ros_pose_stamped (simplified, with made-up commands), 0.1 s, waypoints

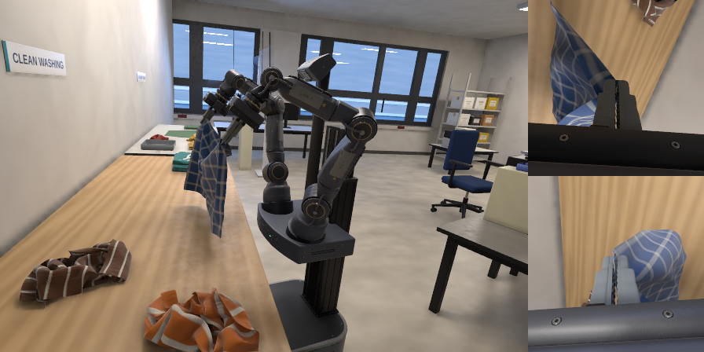R 424 -195 1173, 56 -13 -82, -83 -4 -56, 3. L 423 199 1169, 56 -12 -82, 83 3 56, 2. Base. Camera 662 1095 1318, -37 -89 -28, -93 37 7
right_pose: {position: {x: 0.4235, y: -0.1952, z: 1.1726}, orientation: {x: -0.675, y: 0.675, z: -0.253, w: 0.160}}
right_gripper: {position: 0.0026}
left_pose: {position: {x: 0.4230, y: 0.1993, z: 1.1689}, orientation: {x: 0.676, y: 0.673, z: 0.162, w: 0.254}}
left_gripper: {position: 0.0018}
base: {forward: 0.0000, left: 0.0000, turn_left: 0.000}

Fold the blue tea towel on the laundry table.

right_pose: {position: {x: 0.4241, y: -0.1945, z: 1.1726}, orientation: {x: -0.674, y: 0.675, z: -0.251, w: 0.162}}
right_gripper: {position: 0.0010}
left_pose: {position: {x: 0.4236, y: 0.2001, z: 1.1686}, orientation: {x: 0.677, y: 0.673, z: 0.162, w: 0.250}}
left_gripper: {position: 0.0000}
base: {forward: -0.0132, left: -0.0780, turn_left: -0.049}
